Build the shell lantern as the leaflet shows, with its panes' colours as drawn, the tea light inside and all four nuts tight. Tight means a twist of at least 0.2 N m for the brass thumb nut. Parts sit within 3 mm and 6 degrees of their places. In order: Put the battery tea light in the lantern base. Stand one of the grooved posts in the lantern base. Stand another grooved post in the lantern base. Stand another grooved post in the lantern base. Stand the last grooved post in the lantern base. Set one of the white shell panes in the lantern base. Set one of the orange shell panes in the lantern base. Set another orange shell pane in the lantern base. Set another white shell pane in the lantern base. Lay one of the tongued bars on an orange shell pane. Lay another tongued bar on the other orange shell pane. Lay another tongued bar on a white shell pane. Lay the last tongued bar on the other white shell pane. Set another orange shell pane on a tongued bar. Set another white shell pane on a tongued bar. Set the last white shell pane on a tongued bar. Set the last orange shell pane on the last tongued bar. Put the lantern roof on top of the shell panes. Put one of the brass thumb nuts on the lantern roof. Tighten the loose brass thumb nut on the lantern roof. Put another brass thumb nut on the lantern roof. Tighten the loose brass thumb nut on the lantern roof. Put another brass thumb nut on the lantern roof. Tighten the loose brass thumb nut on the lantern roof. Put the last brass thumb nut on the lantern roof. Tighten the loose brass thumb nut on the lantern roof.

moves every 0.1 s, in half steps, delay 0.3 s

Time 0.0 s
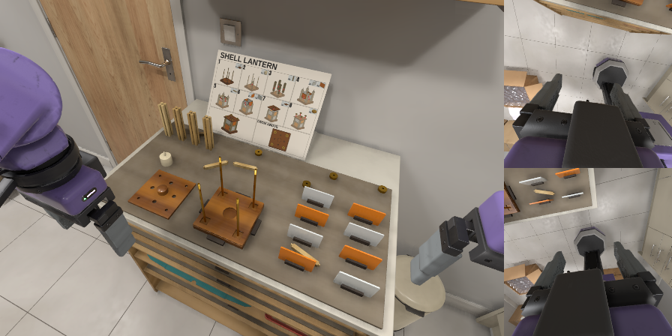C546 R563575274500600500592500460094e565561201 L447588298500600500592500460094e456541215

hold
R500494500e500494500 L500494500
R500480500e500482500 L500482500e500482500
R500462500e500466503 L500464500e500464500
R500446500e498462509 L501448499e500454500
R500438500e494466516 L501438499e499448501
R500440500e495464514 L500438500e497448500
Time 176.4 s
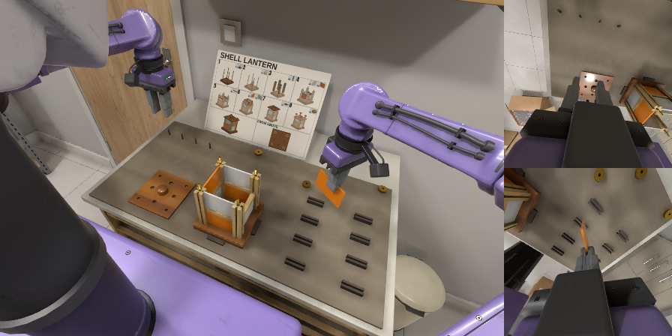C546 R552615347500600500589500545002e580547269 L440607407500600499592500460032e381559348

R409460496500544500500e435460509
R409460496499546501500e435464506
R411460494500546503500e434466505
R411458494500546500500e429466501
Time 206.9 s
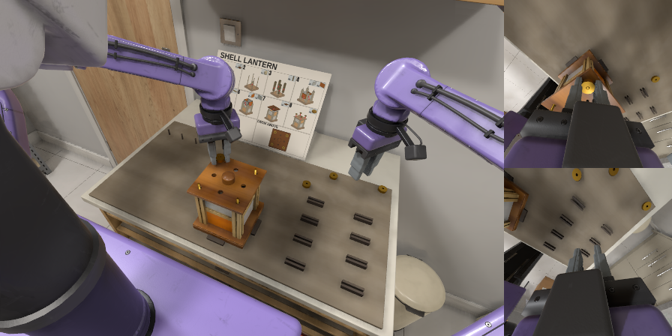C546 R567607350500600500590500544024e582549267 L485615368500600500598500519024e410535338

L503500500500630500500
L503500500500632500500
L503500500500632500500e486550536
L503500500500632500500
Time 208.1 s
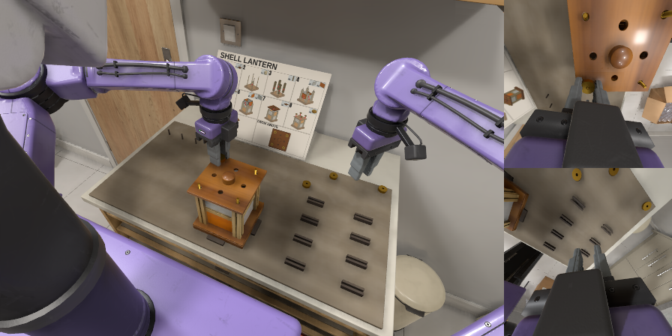C546 R567607350500600500590500544024e582549267 L484615368500600500433500426024e401561359

L501498499500630500500e504548517
L503498497500632500500
L503498497500632500500
L503498497500632500500e509546514
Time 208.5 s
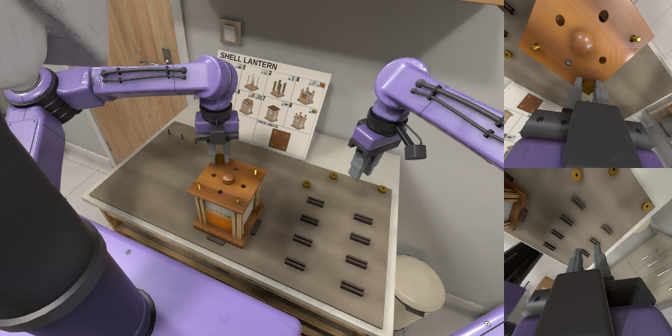C546 R567607350500600500590500544024e582549267 L484615369500600500400500501024e401570362

L501498499500630500500
L501498499500630500500
L501498499500630500500e513548509
L500498497500632500500
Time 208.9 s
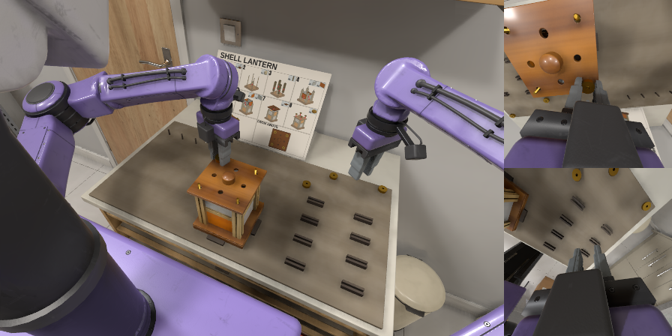C546 R567607350500600500590500544024e582549267 L485615369500600500434500575024e403578365

L499500499500624500500
L499498499500586500500
L501498499
hold
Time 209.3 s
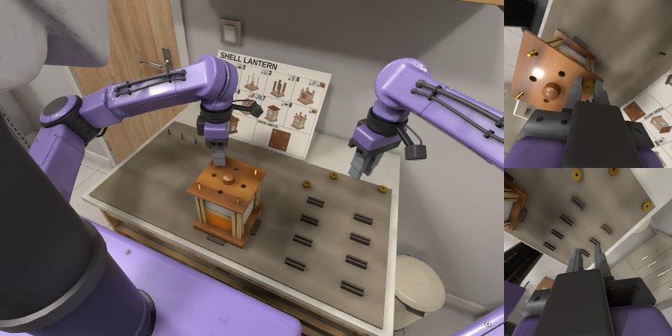C546 R567607350500600500590500544024e582549267 L485615368500600500511500599024e405586367

hold
hold
L501498499500500500515
L500498500500500500513
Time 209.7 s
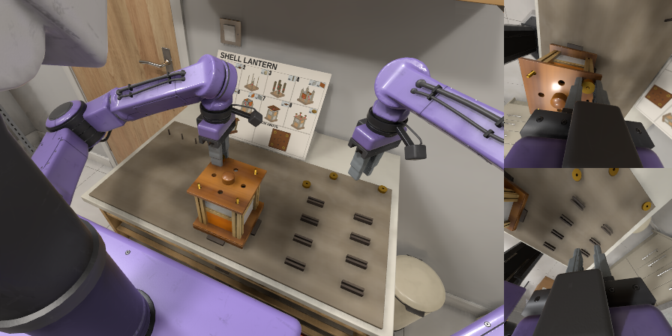C546 R567607350500600500590500544024e582549267 L485615368500600500538500593024e406590367

hold
hold
L500500500500492500500
L500500500500454500500e496490499
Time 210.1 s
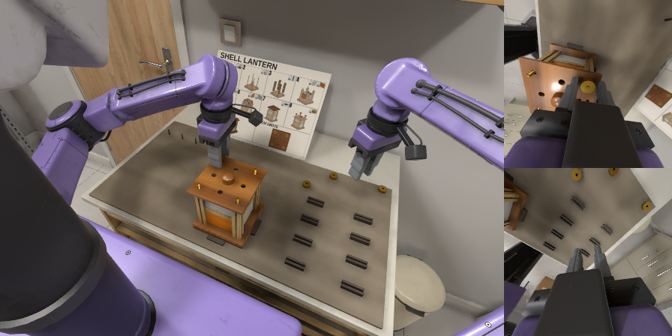C546 R567607350500600500590500544024e582549267 L485615368500600500538500593037e406590367

L501500499500410500500
L499500499500380500500
L499498499500370500500e485454492
L499498499501370499500
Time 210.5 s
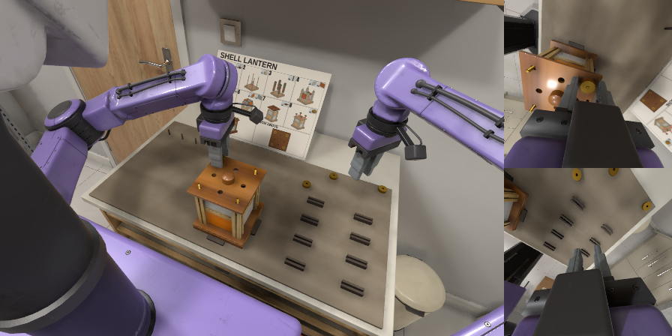C546 R567607350500600500590500544024e582549267 L485615368500600500522500598037e406589367

L500500500500370500500
L500500500500370500500e490454488
L500498500499368499500
L500498500500368500500e492460488
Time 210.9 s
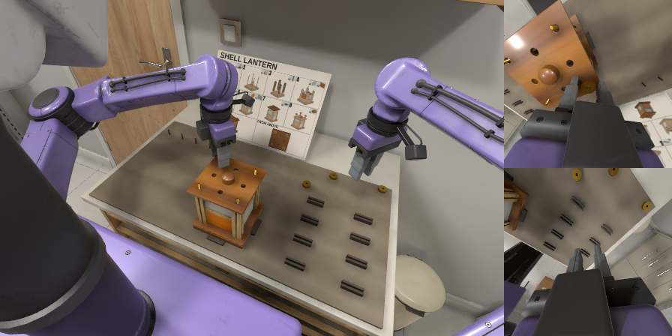C546 R567607350500600500590500544024e582549267 L485615368500600500444500583037e403581366

L500498500500370500500
L500500500500370500500
L500500500500370500500e495456482
L500498500500370500500
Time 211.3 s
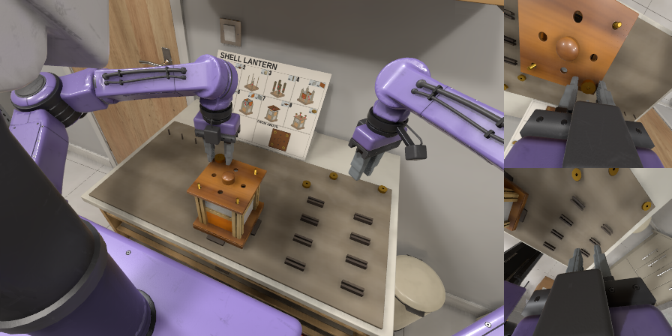C546 R567607350500600500590500544024e582549267 L485615368500600500401500513037e402572363

L500498500500370500500e501460482
L501498501500368500500
L500500500500368500500
L500500500500370500500e504456474
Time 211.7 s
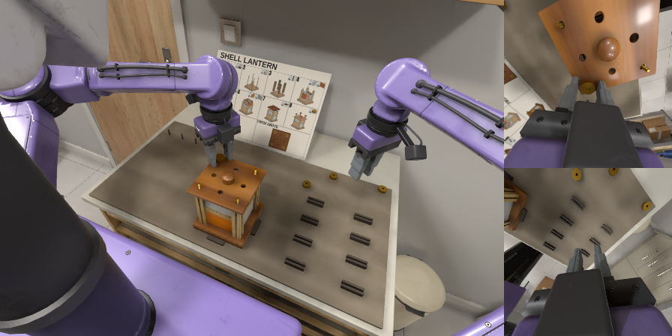C546 R567607350500600500590500544024e582549267 L484615368500600500424500435037e401564360

L500498500499370499500
L500498500499370499500e509458473
L500498500500370500500
L500500500500370500500e514454467
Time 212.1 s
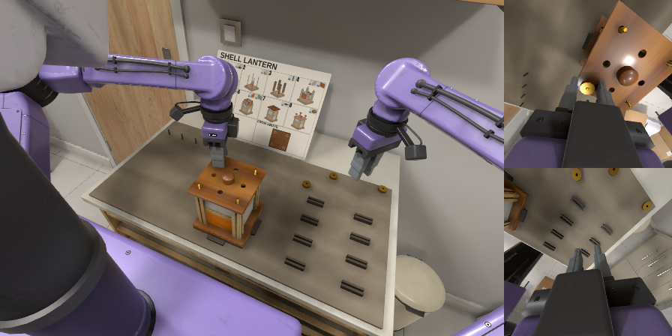C546 R567607350500600500590500544024e582549267 L484615368500600500497500400037e402556355

L500500500500370500500
L499500499500370500500e518456462
L499498499500368500500
L499498499499368499500e525454455
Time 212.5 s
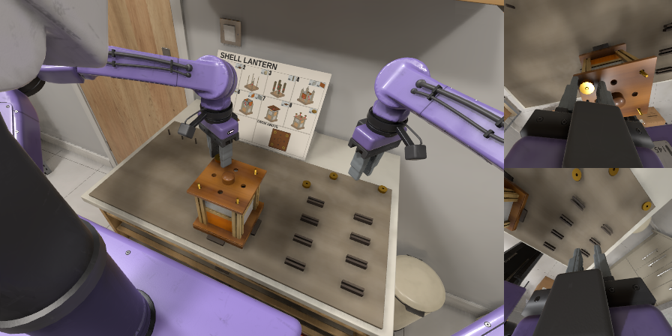C546 R567607350500600500590500544024e582549267 L485615368500600500572500431037e404547350

L500498500499370499500
L500500500500370500500e532460450
L500500500500370500500
L500500500500370500500e540464444
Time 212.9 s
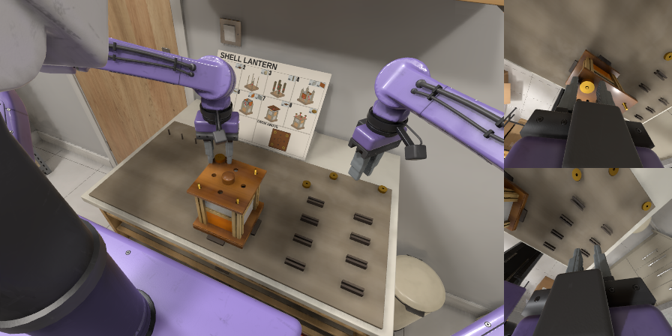C546 R567607350500600500590500544024e582549267 L485615368500600500600500508037e408538342

L500500500500378500500
L500500500500416500500
L500500500500460500500
hold
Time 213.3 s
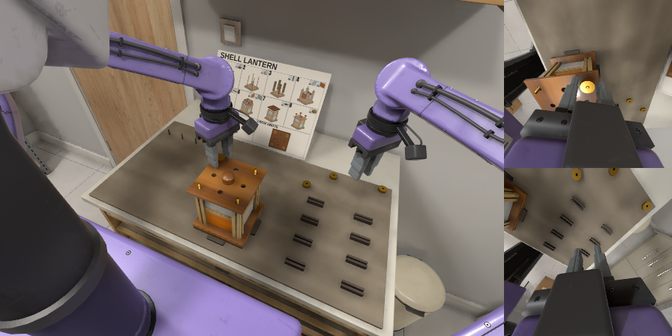C546 R567607350500600500590500544024e582549267 L485615368500600500561500579037e415531332

L499500501500500500463
hold
hold
hold
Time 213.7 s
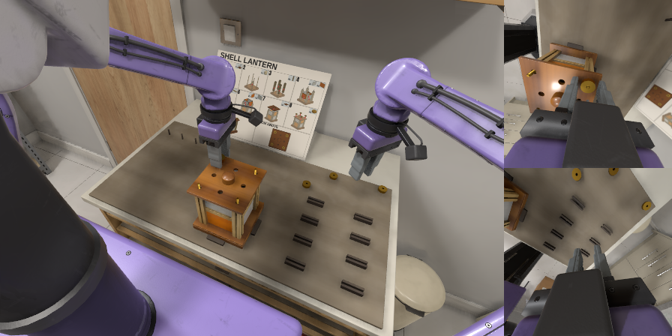C546 R567607350500600500590500544024e582549267 L485615368500600500537500593037e419528327

L500500500500508500500
L500500500500546500500e480512525
L501498499500590500500
L501498499500620500500e455534556
L500498500500630500500
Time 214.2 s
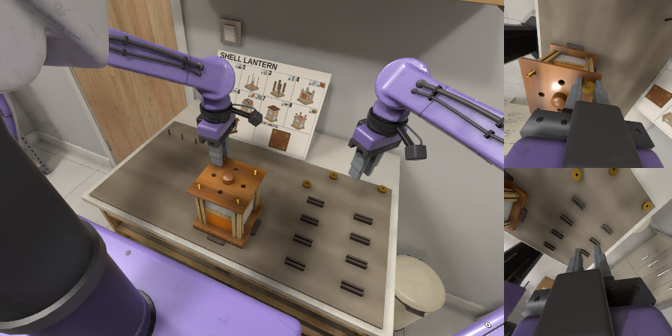C546 R567607350500600500590500544024e582549267 L485615368501600500539500592024e419528327

L500498500500632500500e457544559
L501498501500630500500
L503498500499630499500e469548552
L503498500499630499500
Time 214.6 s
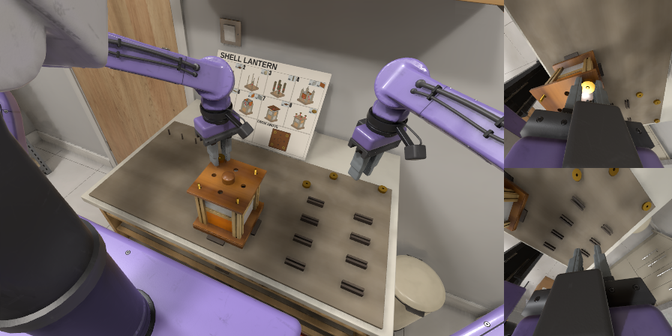C546 R567607350500600500590500544024e582549267 L485615368500600500587500549024e412533336

L503498500499632499500e474552547
L503498500499632499500
L503498500499632499500e482552540
L503498500499630499500
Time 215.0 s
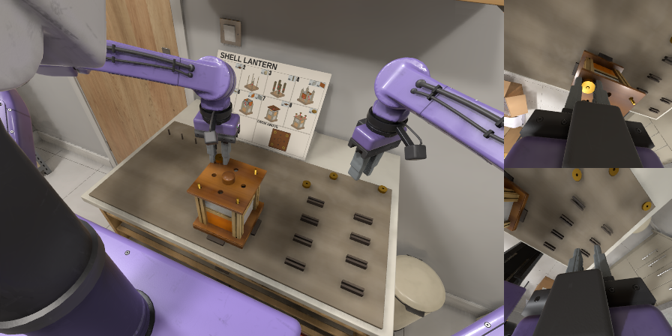C546 R567607350500600500590500544024e582549267 L484615367500600500595500468024e406541345

L503498500499630499500e487550535
L504498498500630497500
L504498498500632497500e492552530
L504500498499632499500
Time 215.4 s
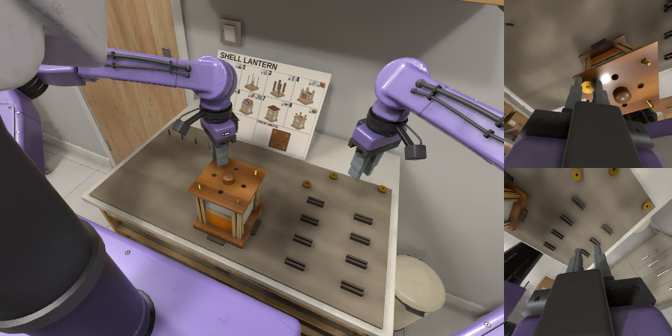C546 R567607350500600500590500544024e582549267 L484615368499600500540500408024e403550352

L503500497500632500500e498550526
L503500497501630499500
L503500497501632499500
L503498497501632499500e501548520
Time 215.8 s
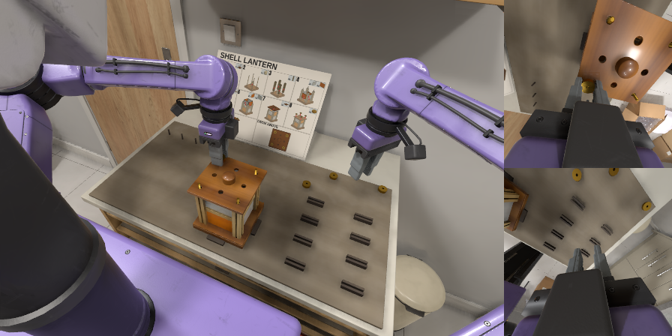C546 R567607350500600500590500544024e582549267 L484615368500600500458500409024e401559357

L503498497500632500500
L503498497500630500500
L501498496500630500500e505546515
L501498496500632500500
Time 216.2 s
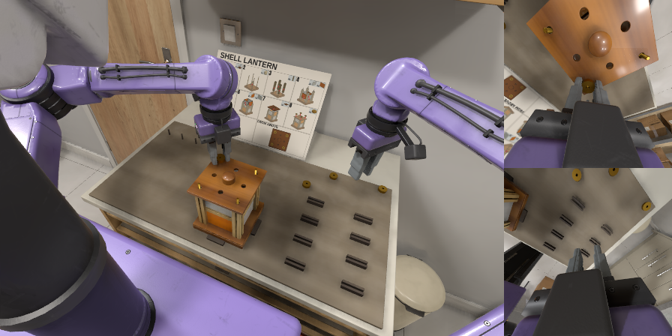C546 R567607350500600500590500544024e582549267 L484615369500600500405500470024e401567361

L500498497500632500500
L500498497500632500500e510548512
L500498497500632500500
L501498499500632500500
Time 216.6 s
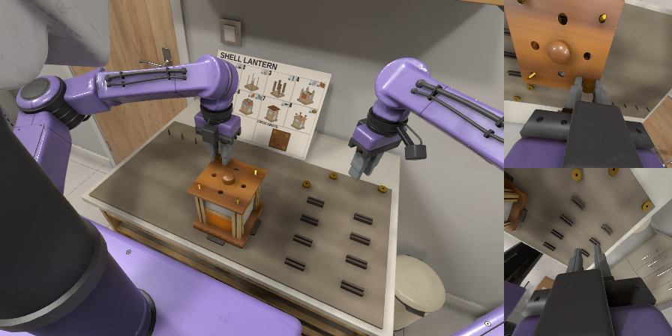C546 R567607350500600500590500544024e582549267 L485615369500600501414500551024e402576364

L501498499500630500500e515548508
L500498497500622500500
L500498497500584500500
hold
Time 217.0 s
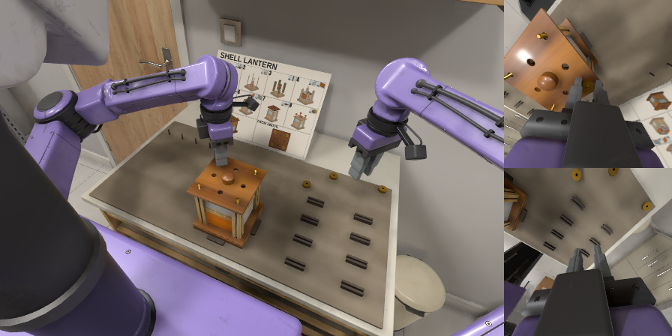C546 R567607350500600500590500544024e582549267 L485615368500600500481500598024e404584366

L501498499500510500500
hold
hold
hold
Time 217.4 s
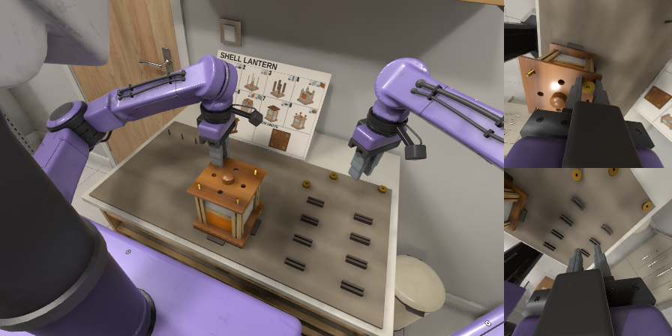C546 R567607350500600500590500544024e582549267 L485616368500600500537500593024e406590367

hold
L500496500500500500514
L500496500500500500513
hold
L499502499
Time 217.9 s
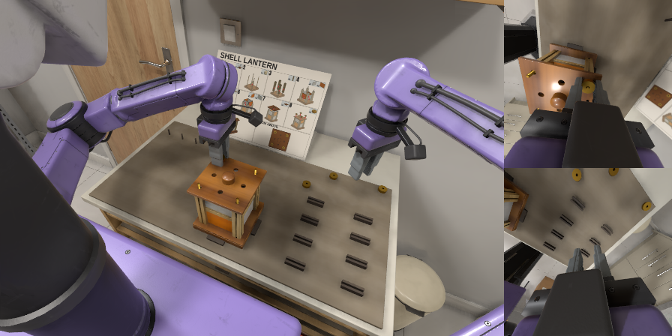C546 R567607350500600500590500544024e582549267 L485615368500600500538500593030e406590367

L499502499500476500500
L500500500500430500500e491480498
L500498500500392500500
L500498500500374500500
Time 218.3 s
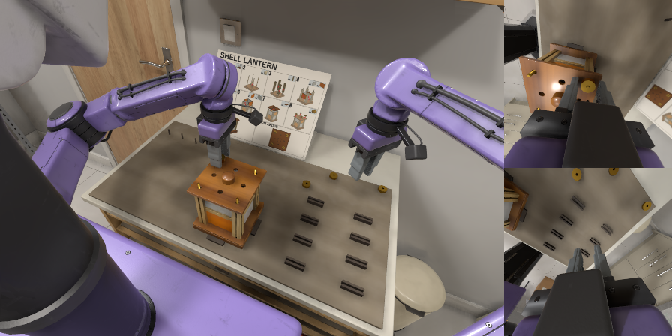C546 R567607350500600500590500544024e582549267 L485615368500600500537500593037e406590367

L500498500500370500500e484452491
L500498500501370499500
L500498500501370499500e488458489
L500498500500370500500
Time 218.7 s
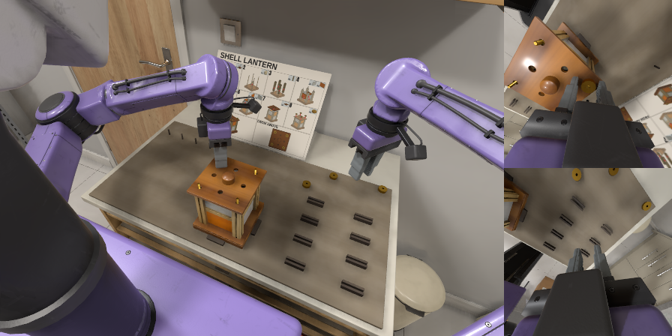C546 R567607350500600500590500544024e582549267 L485615368500600500472500596037e404584366

L500500500499368499500e492458488
L500500500499368499500
L500500500500370500500e492458485
L500498500500370500500
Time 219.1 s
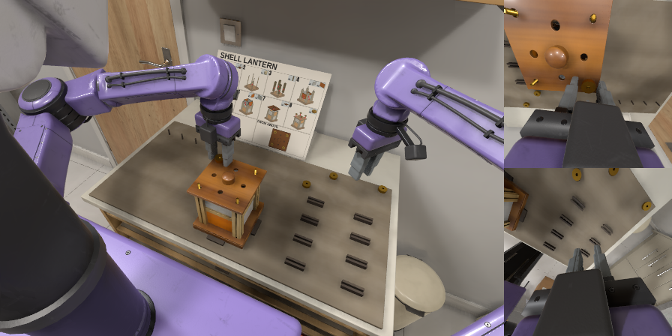C546 R567607350500600500590500544024e582549267 L485615368500600500410500543037e402576364

L500498500500370500500e498458482
L499500499500370500500
L499500499500370500500e499458480
L500500500499368499500
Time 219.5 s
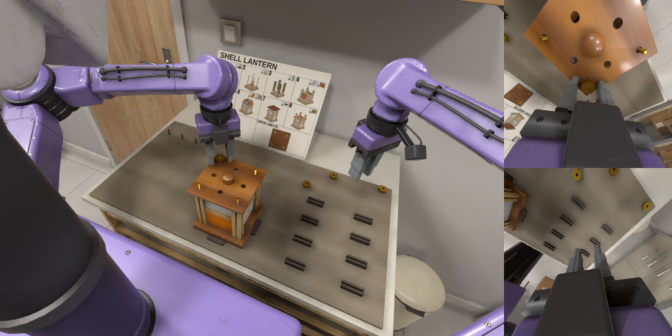C546 R567607350500600500590500544024e582549267 L485615368500600500408500462037e401567361

L500498500499368499500
L500500500500370500500e507456474
L500498500500370500500
L500500500500370500500e510458471
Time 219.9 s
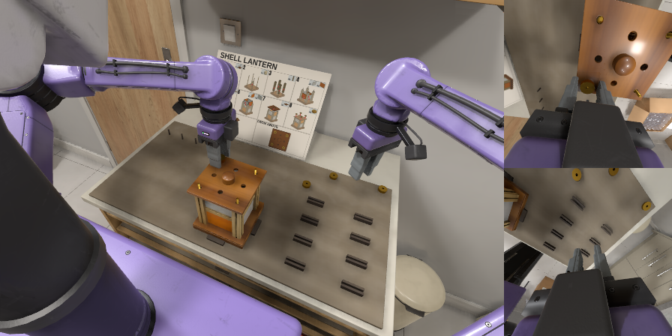C546 R567607350500600500590500544024e582549267 L484615368500600500467500406037e401559357

L500498500499370499500
L499500499499370499500e514454467
L499500499499370499500
L499500499500370500500e521454459
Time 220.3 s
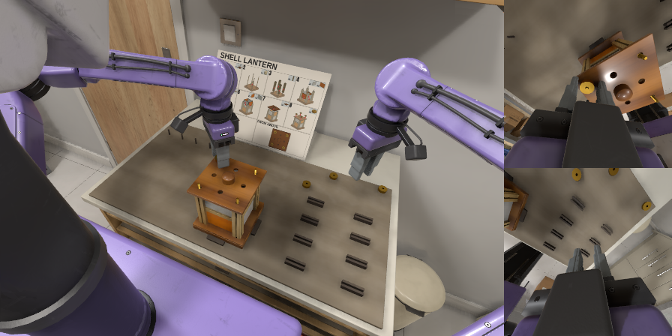C546 R567607350500600500590500544024e582549267 L484615368500600500548500412037e403551352

L500498500500368500500
L500498500499368501500e529456453
L500498500499370499500
L500500500500370500500e534458450
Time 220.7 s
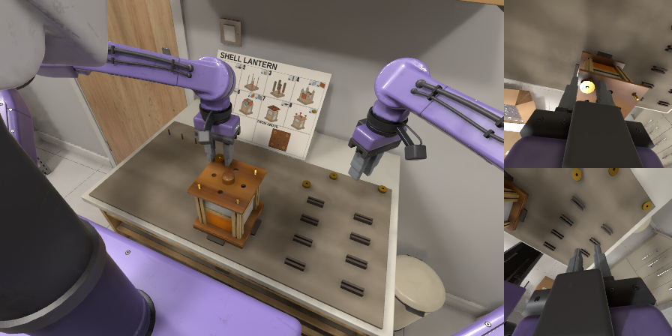C546 R567607350500600500590500544024e582549267 L484615367500600500597500476037e406542345

L500500500500370500500
L500500500500370500500e543464444
L500500500500394500500
L500500500500438500500
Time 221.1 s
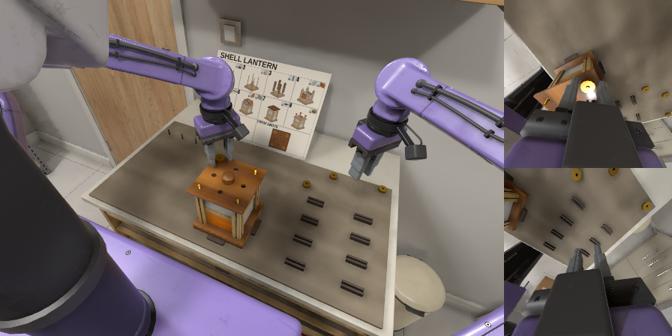C546 R567607350500600500590500544024e582549267 L485615368500600500582500557037e411533336

hold
hold
L500500500500502500463
hold
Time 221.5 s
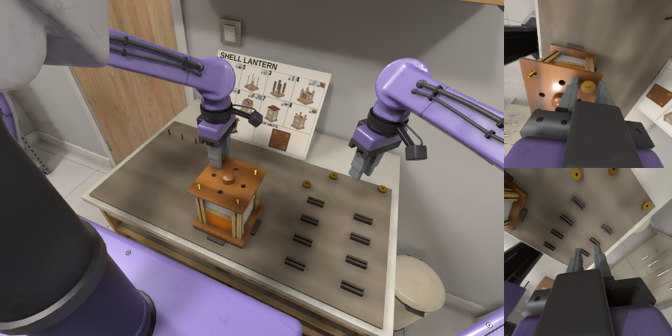C546 R567607349500600500590500544024e582549267 L485615368500600500538500593037e418528328

hold
hold
L500498497500524500500
L500498497500570500500e470518533
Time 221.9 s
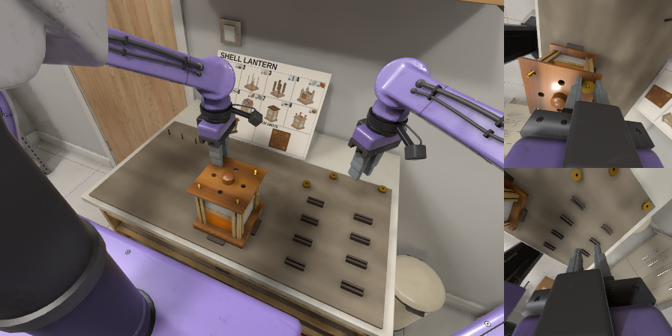C546 R567607350500600500590500544024e582549267 L485615368500600500538500593024e419528327

L500498497500608500500
L499500499500628500500e455538559
L500500500500632500500
L500498500500632500500e462546557
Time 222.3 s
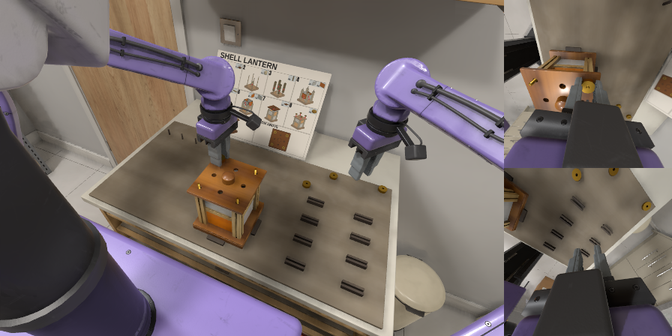C546 R567607350500600500590500544024e582549267 L485615368500600500560500580024e417529329

L500498500499630499500
L500500500499630499500e470550551
L503498500500630500500
L503498500500632500500e478552545
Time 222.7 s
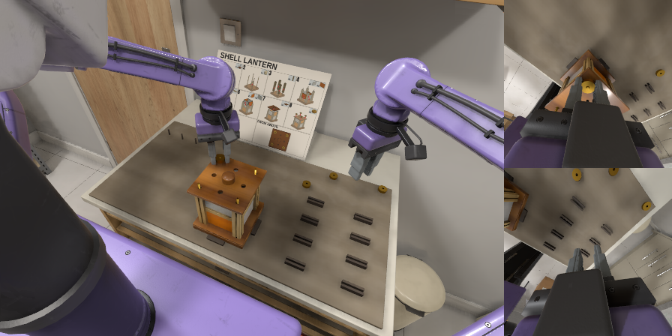C546 R567607350500600500590500544024e582549267 L485615368500600500600500509024e409536339

L503498500500632500500
L503500500500630500500
L503498500500630500500e487550535
L503498500500630500500
